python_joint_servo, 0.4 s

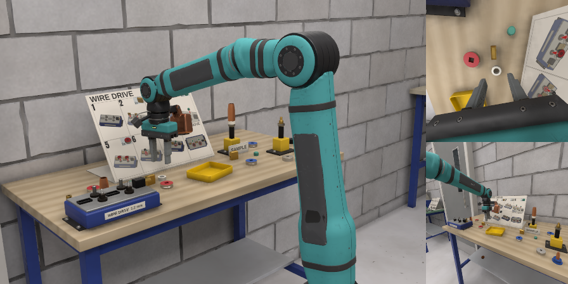R joints -19 3 104 0 73 79, 644 205 71, 0 0 -100, 86 51 0, 44. Camera -772 704 517, 87 -42 -26, -44 -90 -3
arm.servo_j([-0.337, 0.053, 1.809, 0.003, 1.277, 1.374])
arm.gripper.move(0.044)

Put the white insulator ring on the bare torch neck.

arm.servo_j([-0.337, 0.060, 1.828, 0.001, 1.254, 1.384])
